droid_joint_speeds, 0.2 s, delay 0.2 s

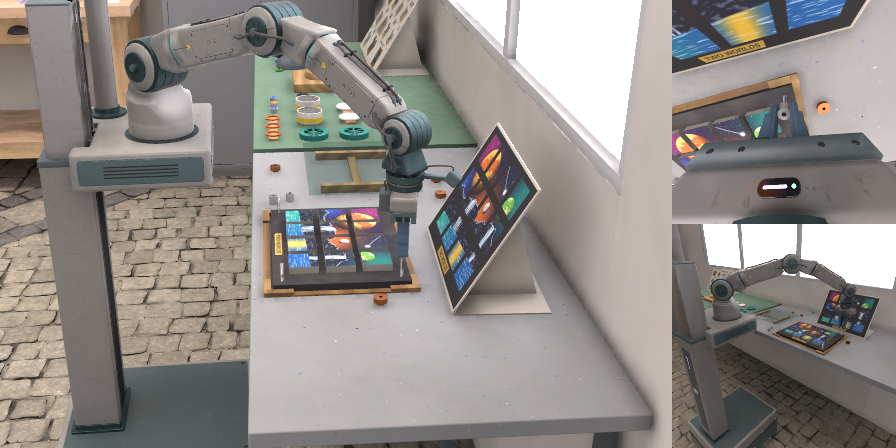R joints 46 65 -3 53 3 61 -37, 524 -506 78, 0 0 -100, -21 -98 0, 16. Torso joints 611. Base. Camera 228 -2016 822, 10 90 -41, 99 -11 0

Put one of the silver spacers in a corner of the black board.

[0.00, 0.04, 0.00, -0.01, 0.00, -0.03, 0.00, 0.95, 0.000, 0.000, 0.000, 0.00]
